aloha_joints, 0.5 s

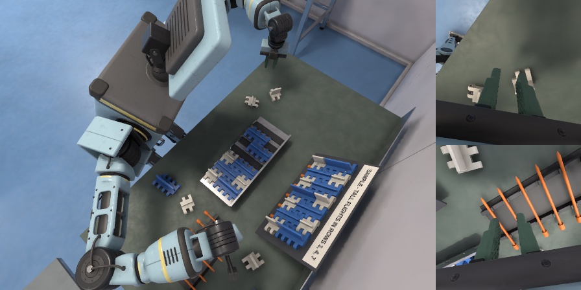R joints 124 71 -86 109 -85 99 -103, 457 -390 128, 0 0 -100, -62 -79 0, 24. L joints 145 79 -108 120 -81 95 -41, 402 398 128, 0 0 -100, 99 15 0, 24. Torso joints 397. Base. Camera 465 -435 962, -16 40 -90, 94 35 -1
[2.537, 1.382, -1.890, 2.092, -1.416, 1.661, -0.712, 0.22, 2.163, 1.237, -1.501, 1.905, -1.477, 1.720, -1.803, 0.22, 0.397, 0.000, 0.000, 0.000]

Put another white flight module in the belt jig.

[2.435, 1.181, -1.947, 2.295, -1.478, 1.461, -0.335, 0.22, 2.058, 0.976, -1.525, 1.462, -1.572, 1.621, -1.988, 0.22, 0.398, 0.000, 0.000, 0.000]
